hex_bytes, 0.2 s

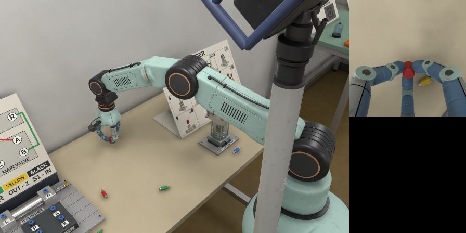R -250 856 982, -1 100 0, -51 0 86, 12, tips 0 -14 146, 13 8 146, -12 7 146. Base. Camera 916, 0 61 79, 100 0 0

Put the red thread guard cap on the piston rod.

66879E674800800800FFF800800800800800800800800800800800800
